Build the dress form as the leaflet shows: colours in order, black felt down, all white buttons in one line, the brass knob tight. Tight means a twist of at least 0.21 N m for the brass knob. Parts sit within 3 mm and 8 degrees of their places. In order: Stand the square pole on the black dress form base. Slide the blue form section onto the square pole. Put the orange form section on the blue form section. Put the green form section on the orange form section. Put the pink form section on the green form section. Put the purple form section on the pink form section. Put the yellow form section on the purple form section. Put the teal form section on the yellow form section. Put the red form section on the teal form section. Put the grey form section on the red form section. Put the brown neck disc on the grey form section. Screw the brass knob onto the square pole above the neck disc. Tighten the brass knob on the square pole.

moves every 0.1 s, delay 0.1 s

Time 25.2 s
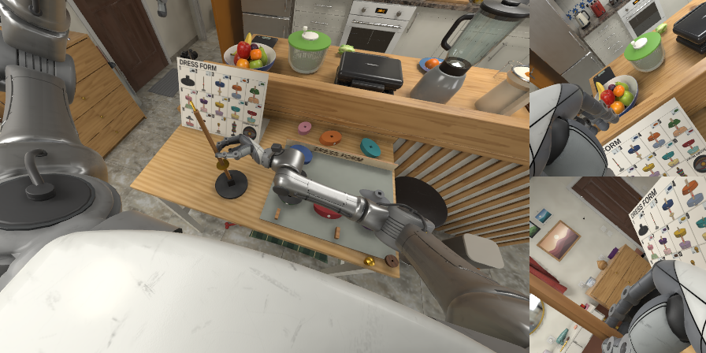C559 R462611342405503470470501595006t517539633i525562635m506562635r490541563e590615282 L452533385500600500470500405104t509510633i525388635m507387635r489387631e388546338

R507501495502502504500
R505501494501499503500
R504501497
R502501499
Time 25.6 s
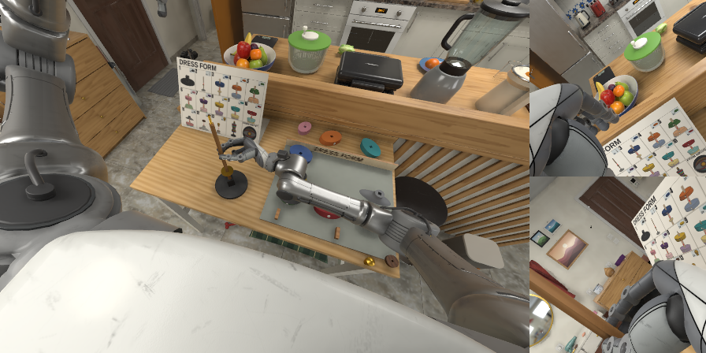C559 R465612340404499471471498596006t517539633i525562635m506562635r490541563e592616279 L452533385500600500470500405104t509510633i525388635m507387635r489387631e388546338

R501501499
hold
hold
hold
